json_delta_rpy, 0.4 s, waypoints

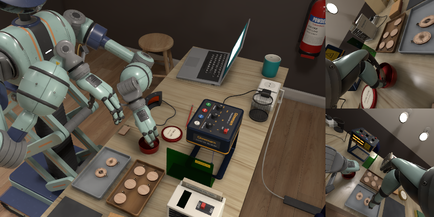R 490 -160 247, 0 0 -100, 100 0 0, 96, tips 15 -12 123, 21 106 124, 4 106 125, -13 107 122. L 570 -29 36, 15 19 -97, -79 62 0, 22, tips 15 -20 125, 15 -71 125, 7 -44 69, -10 -41 61. Camera 980 -737 862, -34 69 -63, 89 45 0

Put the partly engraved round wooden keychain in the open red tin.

{"right": {"position": {"x": 0.0, "y": 0.2, "z": 0.0}, "rotation": {"roll": 0.0, "pitch": -0.1, "yaw": 0.0}}, "left": {"position": {"x": 0.1, "y": 0.3, "z": -4.4}, "grip": 0.08, "thumb": {"thumb_x": 0.4, "thumb_y": -5.6, "thumb_z": -1.2}, "index": {"index_x": 0.5, "index_y": 5.2, "index_z": -0.8}, "middle": {"middle_x": 0.0, "middle_y": 0.0, "middle_z": 0.2}, "ring": {"ring_x": 0.0, "ring_y": 0.3, "ring_z": 0.2}}}
